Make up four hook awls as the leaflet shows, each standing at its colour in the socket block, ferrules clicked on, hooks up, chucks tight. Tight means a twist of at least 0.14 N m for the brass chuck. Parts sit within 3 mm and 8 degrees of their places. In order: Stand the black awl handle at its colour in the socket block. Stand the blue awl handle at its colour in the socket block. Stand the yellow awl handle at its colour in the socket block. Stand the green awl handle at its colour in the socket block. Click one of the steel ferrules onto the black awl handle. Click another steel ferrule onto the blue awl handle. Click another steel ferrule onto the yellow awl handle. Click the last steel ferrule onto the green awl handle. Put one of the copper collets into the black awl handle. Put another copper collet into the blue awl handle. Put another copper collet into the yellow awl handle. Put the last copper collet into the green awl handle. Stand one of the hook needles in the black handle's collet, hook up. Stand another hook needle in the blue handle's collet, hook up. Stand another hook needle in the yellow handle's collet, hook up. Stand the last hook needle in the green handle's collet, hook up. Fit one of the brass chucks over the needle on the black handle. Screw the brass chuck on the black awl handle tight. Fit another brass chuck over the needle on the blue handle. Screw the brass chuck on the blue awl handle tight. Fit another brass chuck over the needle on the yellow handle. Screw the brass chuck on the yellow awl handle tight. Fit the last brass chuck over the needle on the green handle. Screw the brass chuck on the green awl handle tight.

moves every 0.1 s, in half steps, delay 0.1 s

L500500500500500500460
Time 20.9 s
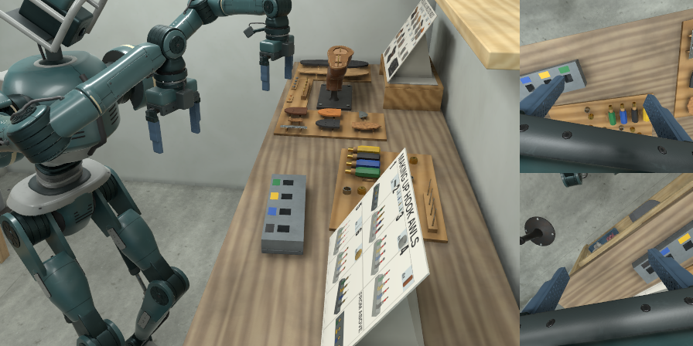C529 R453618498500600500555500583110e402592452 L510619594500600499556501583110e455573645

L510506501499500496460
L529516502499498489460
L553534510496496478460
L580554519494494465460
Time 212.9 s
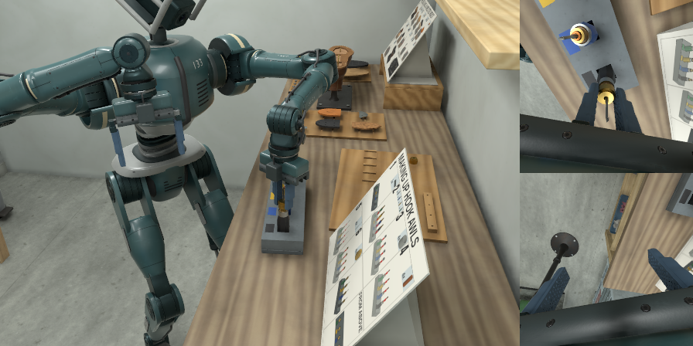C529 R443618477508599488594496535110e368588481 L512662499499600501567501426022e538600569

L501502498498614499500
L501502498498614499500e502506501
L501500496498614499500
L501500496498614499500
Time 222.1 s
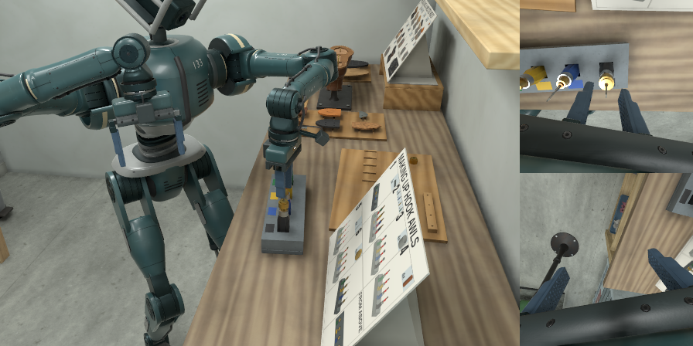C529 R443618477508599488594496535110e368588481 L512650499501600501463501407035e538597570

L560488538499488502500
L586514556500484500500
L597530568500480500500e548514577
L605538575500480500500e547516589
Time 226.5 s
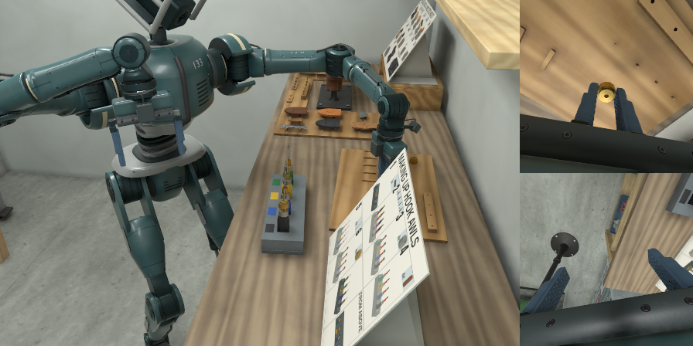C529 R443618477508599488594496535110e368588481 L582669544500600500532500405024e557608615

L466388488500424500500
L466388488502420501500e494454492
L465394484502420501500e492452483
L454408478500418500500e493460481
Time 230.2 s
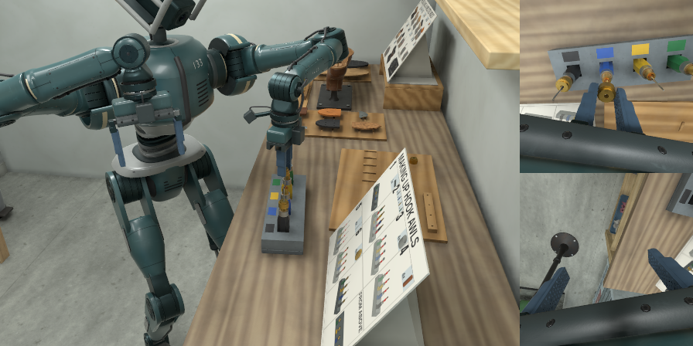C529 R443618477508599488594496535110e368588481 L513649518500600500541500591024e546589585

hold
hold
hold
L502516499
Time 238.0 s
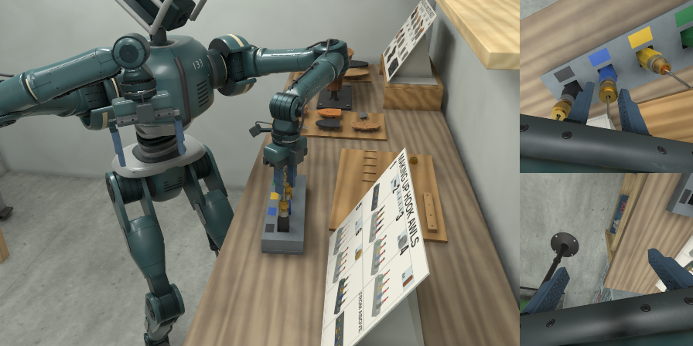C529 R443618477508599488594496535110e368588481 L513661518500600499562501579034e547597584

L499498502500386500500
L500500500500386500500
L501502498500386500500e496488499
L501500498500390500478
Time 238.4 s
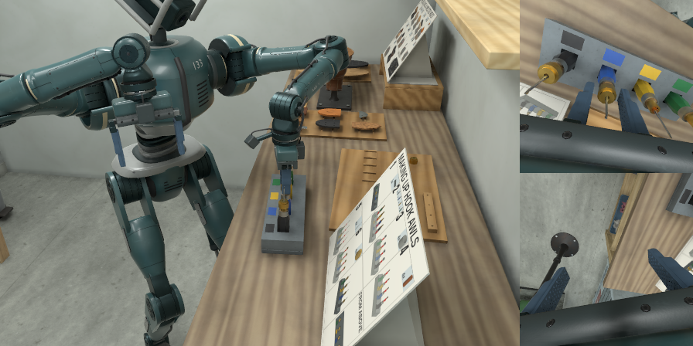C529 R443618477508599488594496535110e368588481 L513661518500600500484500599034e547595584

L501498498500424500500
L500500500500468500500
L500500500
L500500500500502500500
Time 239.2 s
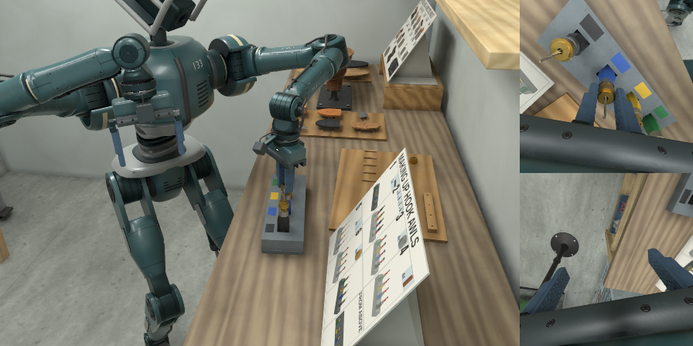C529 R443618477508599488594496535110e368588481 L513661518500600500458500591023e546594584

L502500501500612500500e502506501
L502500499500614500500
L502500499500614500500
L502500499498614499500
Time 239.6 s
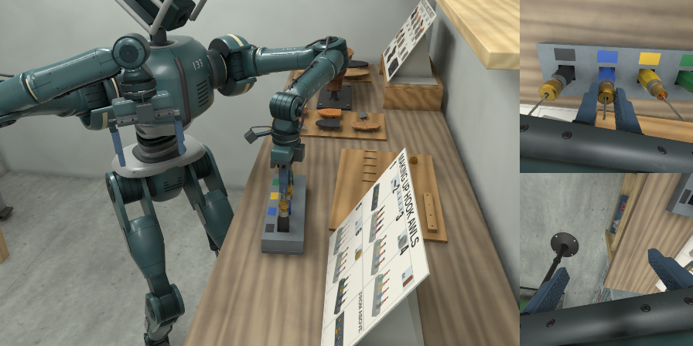C529 R443618477508599488594496535110e368588481 L513661518499600500537500593022e547596584

L502500499498614499500e502508501
L501500496499614498500
L501502496499614498500
L501502498498614499500e501508498
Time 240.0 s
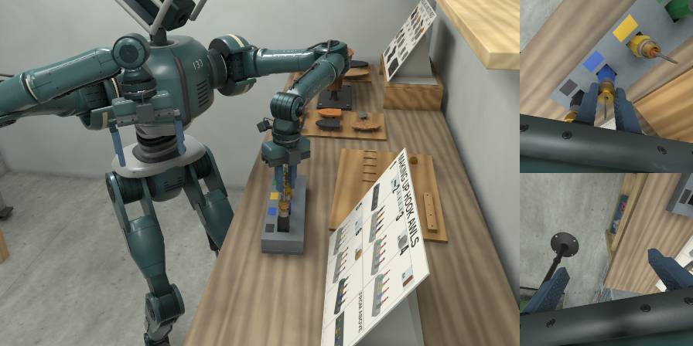C529 R443618477508599488594496535110e368588481 L514661518499600500594501535022e548598584

L501500498498616499500
L500500500498614499500
L501500498498614499500e500502500
L501500498500614500500
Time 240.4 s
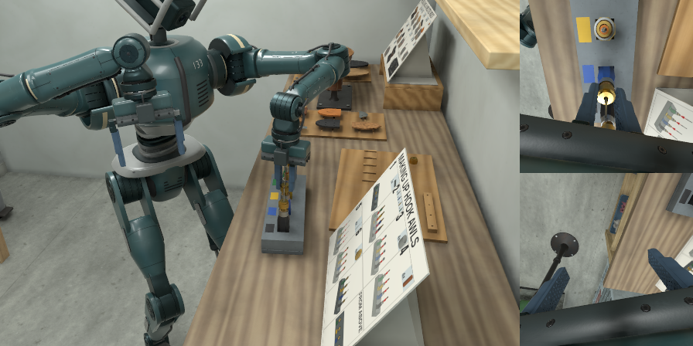C529 R443618477508599488594496535110e368588481 L514661518499600500590501456022e548600584

L501500498500614500500
L501502498498614499500
L501500498498614499500e500502500
L499500498498616499500
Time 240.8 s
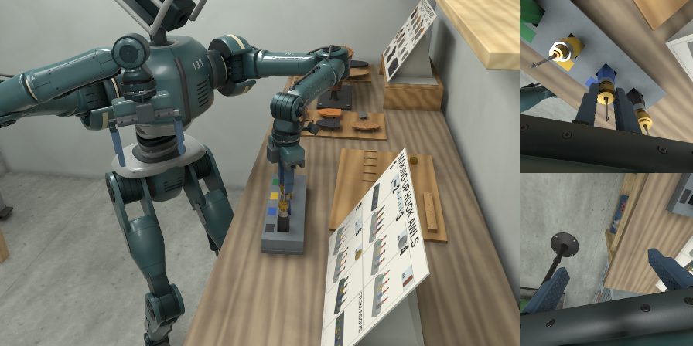C529 R443618477508599488594496535110e368588481 L514661518499600501529502404022e548602584

L499500498498614499500
L501500498498614499500e501504502
L501502498498614501500
L501502498498614501500
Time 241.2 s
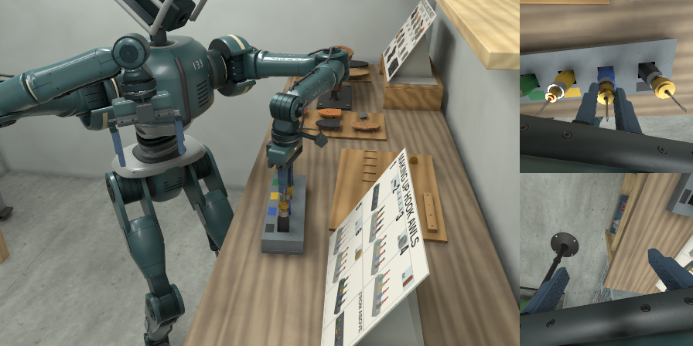C529 R443618477508599488594496535110e368588481 L513661518500600502449501414022e548603584

L500502500498614499500e502506501
L500500500498614499500
L500502500498614501500
L501502498499610502500e500504500
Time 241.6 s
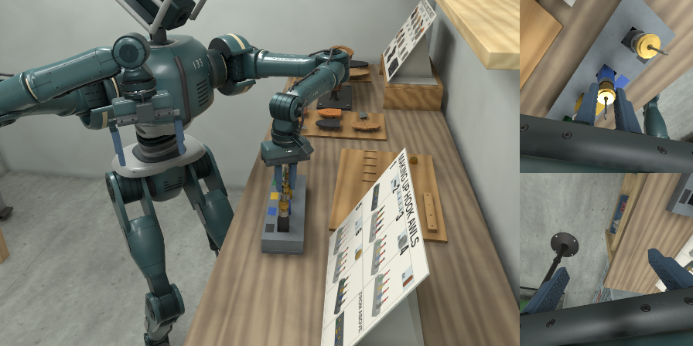C529 R443618477508599488594496535110e368588481 L513661518501600501402501479022e548604584

L501502498500578500500
L501502498498534499500
hold
hold
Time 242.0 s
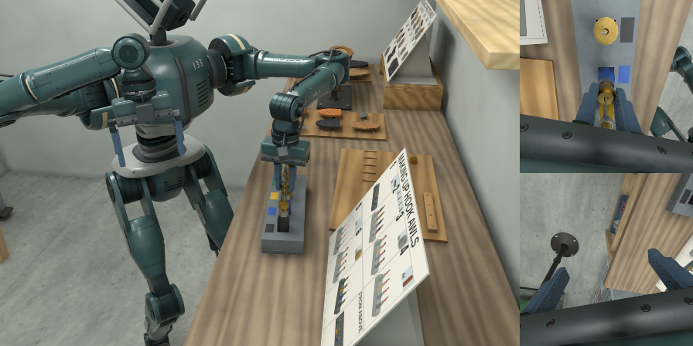C529 R443618477508599488594496535110e368588481 L513661518500600501406500533022e548604584

L501502498500500500515
L501502498500500500512
hold
hold
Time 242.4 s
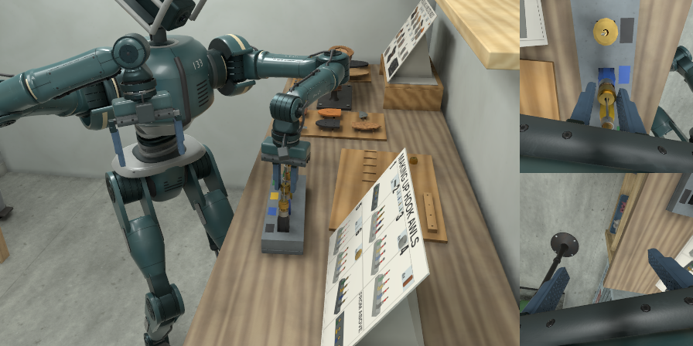C529 R443618477508599488594496535110e368588481 L513662517500600500406500534034e548605584

L500500500500498500500
L500498500500466500500
L500498500500422500500
L499498502500396500500e499490502
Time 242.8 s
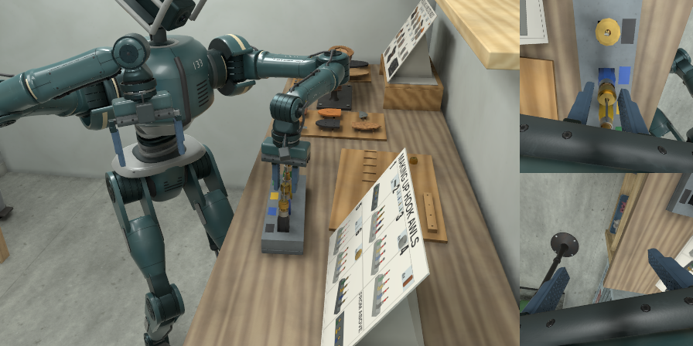C529 R443618477508599488594496535110e368588481 L513662517500600500403500525034e548605584

L499500502500388500500
L499500502500386500500
L500500500500386500500
L500500500500386500500e500494500
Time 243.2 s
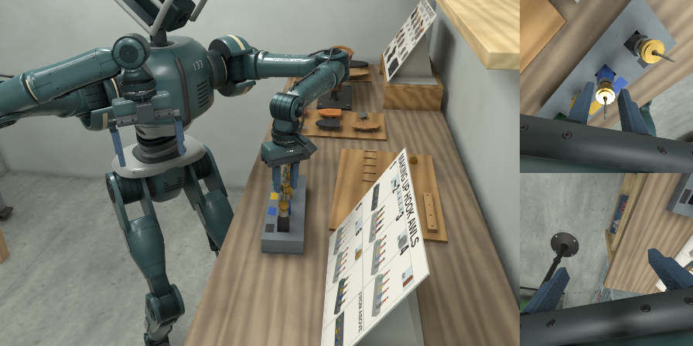C529 R443618477508599488594496535110e368588481 L513661517500600500414500450034e549604584

L500498500500386500500
L499498502500386500500e498486499
L501502502502386501500
L500500500500386500500
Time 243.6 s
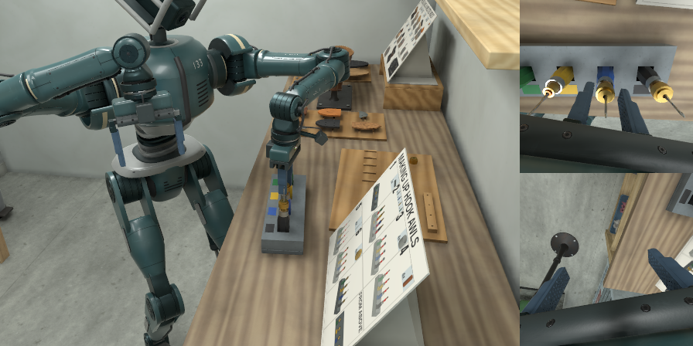C529 R443618477508599488594496535110e368588481 L513661518500600500478500402034e548602584

L500500500500386500500
L500500500500386500500e498490499
L500500500502386501500
L501500498500388500500
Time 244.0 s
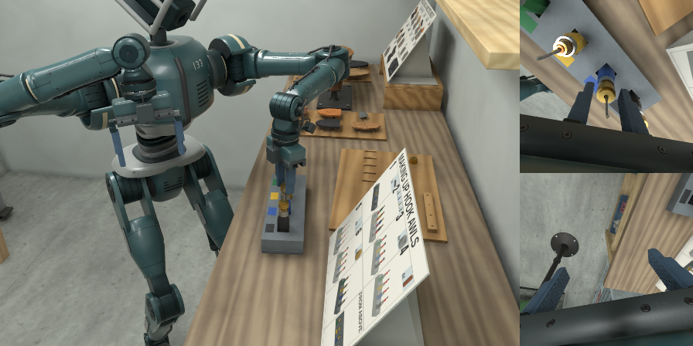C529 R443618477508599488594496535110e368588481 L514661518499600500557500418034e548601584

L501500498500386500500e498490499
L500500500500386500500
L500498500500386500500
L500500500500386500500e498490499
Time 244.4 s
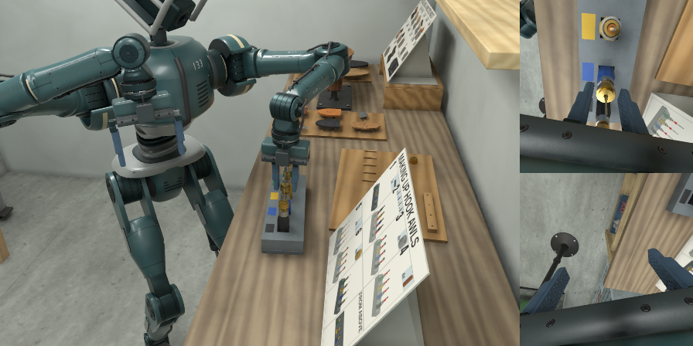C529 R443618477508599488594496535110e368588481 L514661518500600500599500485034e548599584

L500502500500386500500
L500500500500386500500
L500500500499386502500e499492502
L502498501500386500500
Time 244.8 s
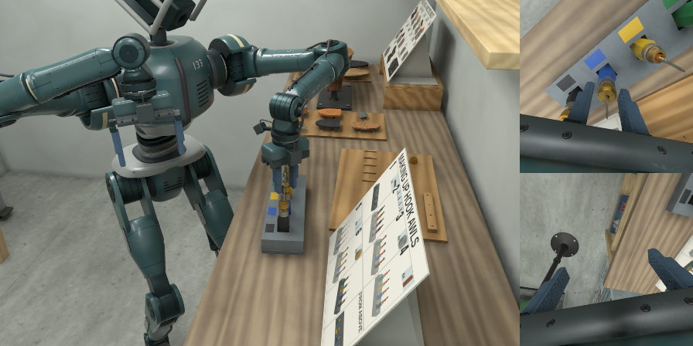C529 R443618477508599488594496535110e368588481 L514661518500600500578500563034e547598584

L501500502500386500500
L499500502500386500500e498488501
L500500500500386500500
L499500498500386500500
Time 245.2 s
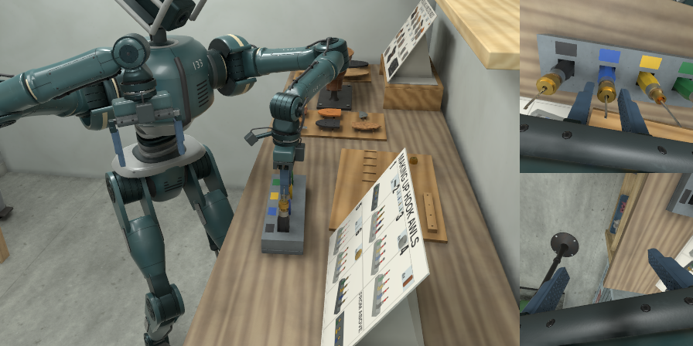C529 R443618477508599488594496535110e368588481 L514661518500600500507500600034e547596584

L501500498500388500478e496486499
L500500500500420500500
L500500500500464500500
hold
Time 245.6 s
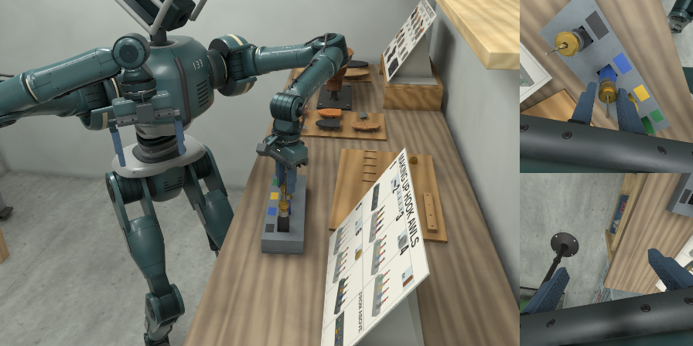C529 R443618477508599488594496535110e368588481 L514661518500600500438500578024e546593584

L500500500
L500500500500532500500
L498500499500578500500
L498500499500606500500
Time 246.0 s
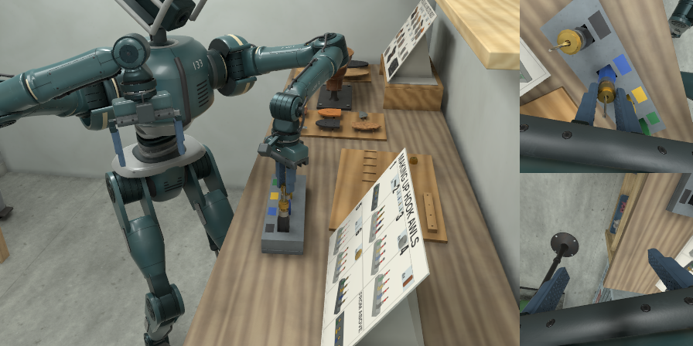C529 R443618477508599488594496535110e368588481 L513661518500600500441500581023e546593584

L500500500500612500500e503508503
L500500500499614502500
L502500501500612500500
L502500501500612500500e502506501
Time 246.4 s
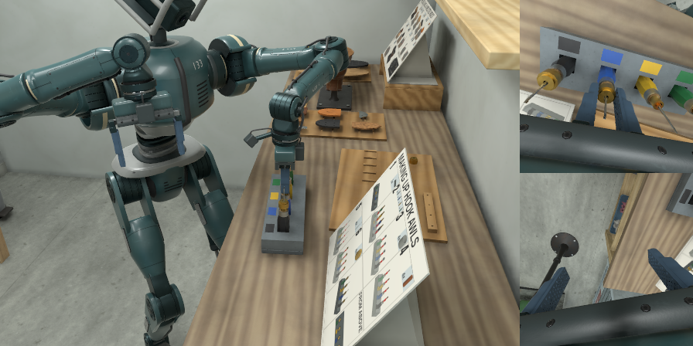C529 R443618477508599488594496535110e368588481 L513661518500600500516500599022e547596584

L502500501500614500500
L501500498500614500500
L502500499498614499500
L502500499498614499500e500502500
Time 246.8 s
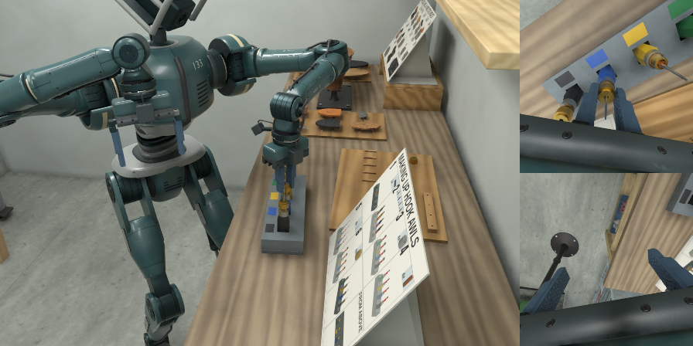C529 R443618477508599488594496535110e368588481 L513661518499600500583501556022e548598584

L500502500499614498500
L501502498499614498500
L502502501501614498500
L502502499500614500500e502508501
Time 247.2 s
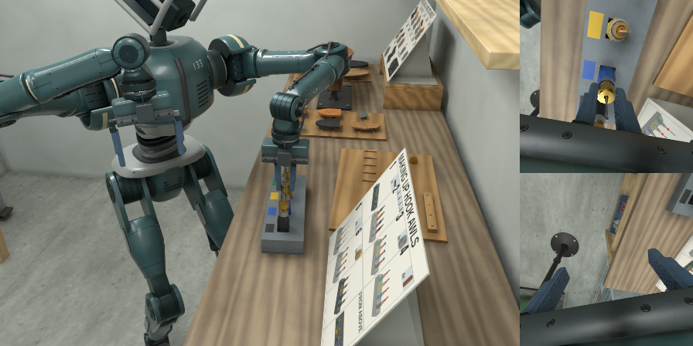C529 R443618477508599488594496535110e368588481 L514661518499600500597501477022e548600584

L501502498498614499500
L501502498498614499500
L501502498499614498500e499500498
L501500498498616499500
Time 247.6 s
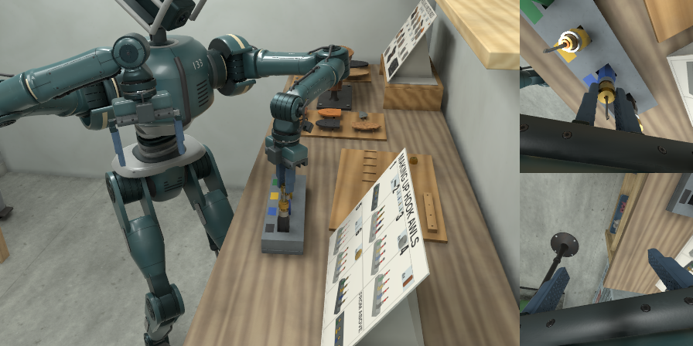C529 R443618477508599488594496535110e368588481 L514661518499600501550501413022e548602584

L501500498498614499500
L501500498498614499500
L500500500498614499500e500500500
L500500500498616499500
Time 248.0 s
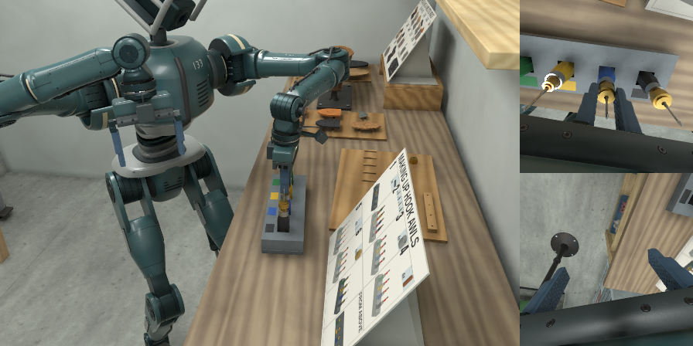C529 R443618477508599488594496535110e368588481 L513661518500600501470501405022e548603584

L500500500498614499500
L501500498498612499500
L499500498498614499500e500502500
L499500498500614500500
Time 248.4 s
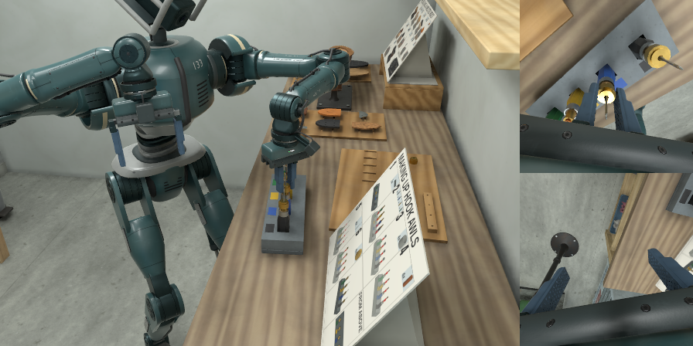C529 R443618477508599488594496535110e368588481 L513661518500600501410501457022e549604584

L499500498500612500500
L501500498499580502500
L501500498498538501500
hold
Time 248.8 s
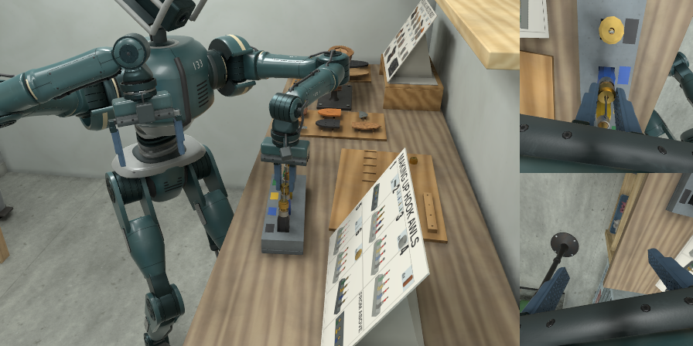C529 R443618477508599488594496535110e368588481 L513661518501600501404500529022e548605584

hold
L501500498498498499514
L501500498498498499512
hold
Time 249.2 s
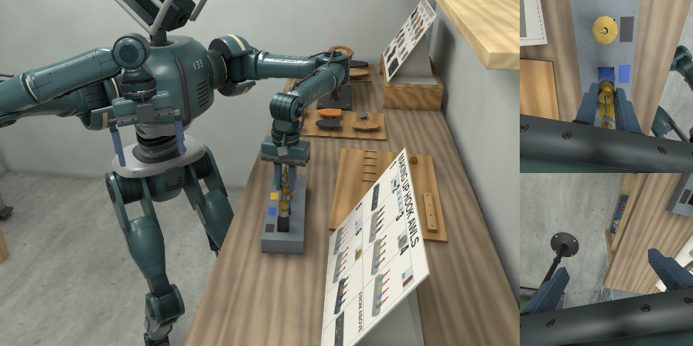C529 R443618477508599488594496535110e368588481 L513661518500600500406500534023e549605584

L500500500500500500500
hold
L498502501500470500500e500494500
L498502501500426500500
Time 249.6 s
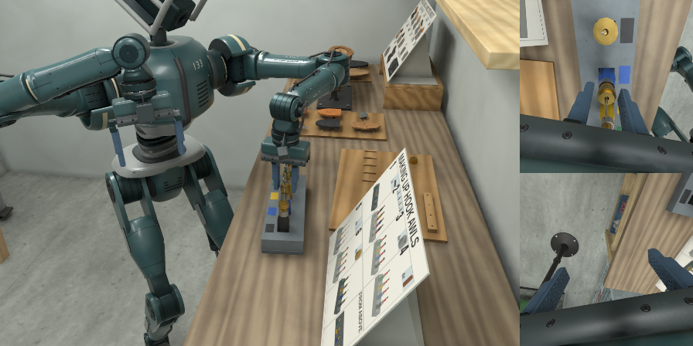C529 R443618477508599488594496535110e368588481 L513661517501600500406501534034e549605584

L499500502500394500500e499490502
L499500502500384500500
L500498500500384500500
L500498500500384500500e500494500
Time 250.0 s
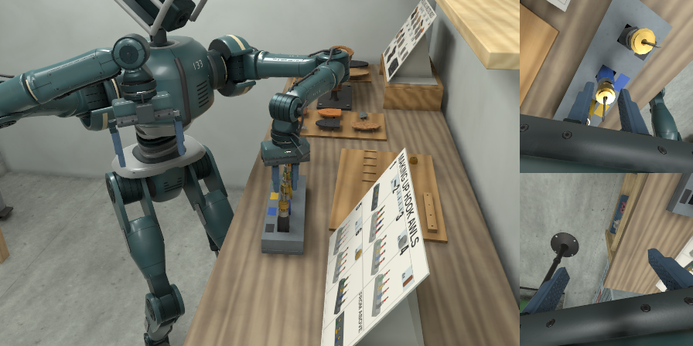C529 R443618477508599488594496535110e368589481 L513662518501600500405501469034e548604584

L500500500500384500500
L500500500500382500500e500494500
L500502500499382502500
L502500501500384500500e499490502
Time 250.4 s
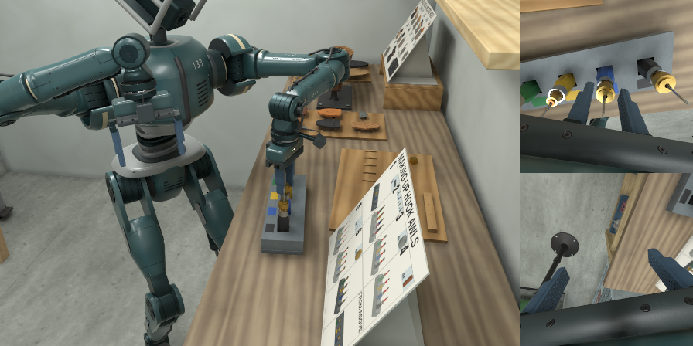C529 R443618477508599488594496535110e368588481 L513661518500600500460500408034e548603584

L502500501500384500500
L500500500500384500500
L500500500500382500500e498490499
L500500500500384500500
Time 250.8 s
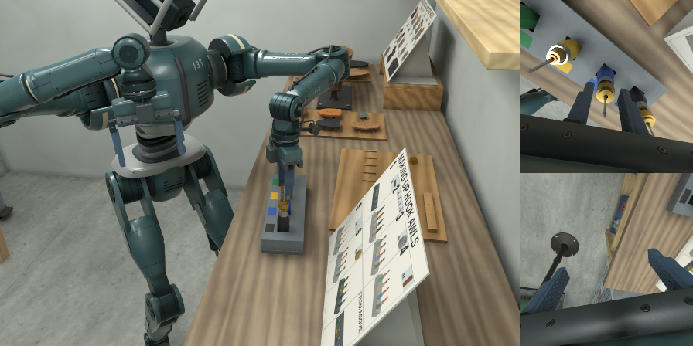C529 R443618477508599488594496535110e368588481 L513662518500600500542500409034e548602584

L500498500500384500500
L500500500499384502500e499490502
L500500500499384502500
L500500500500384500500
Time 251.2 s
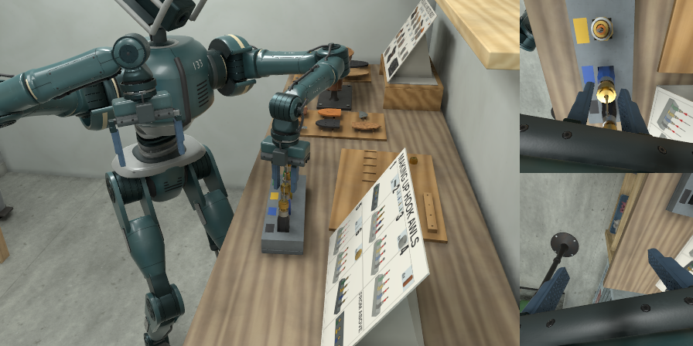C529 R443618477508599488594496535110e368588481 L514662518500600500596500471034e548600584

L500500500500384500500
L501500498500384500500e497490497
L500500500500384500500
L498500499500386500478
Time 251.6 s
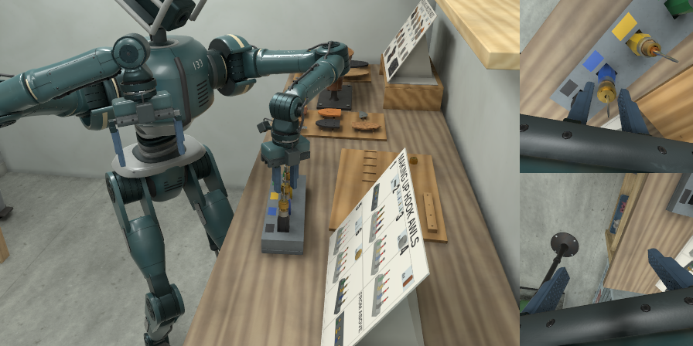C529 R443618477508599488594496535110e368588481 L514661518500600499586500552034e548598584

L500500500499412502500e498492499
L500500500499458502500
hold
L500500500500500500500
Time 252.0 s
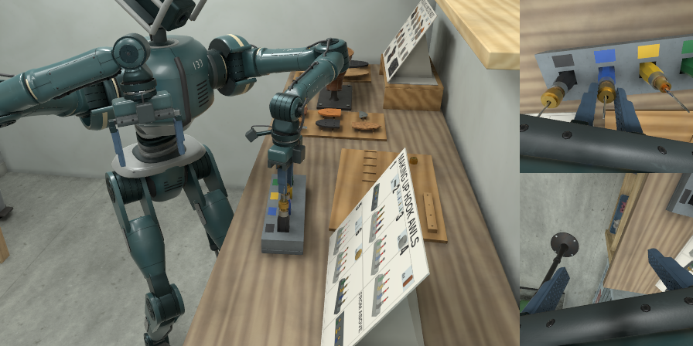C529 R443618477508599488594496535110e368588481 L513662518500600499542501591024e547597584

L500500500500528500500
L500500500500570500500
L500500500500598500500
L500500500500608500500e500502500
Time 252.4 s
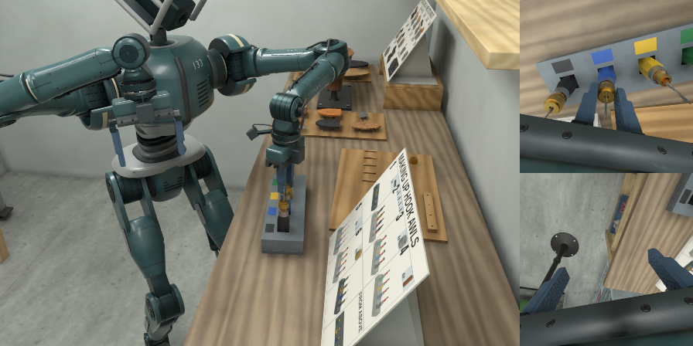C529 R443618477508599488594496535110e368588481 L513662518500600499561501579023e548598584

L500500500500608500500
L500500500500608500500
L500500500500608500500
L500500500498610499500e501502502
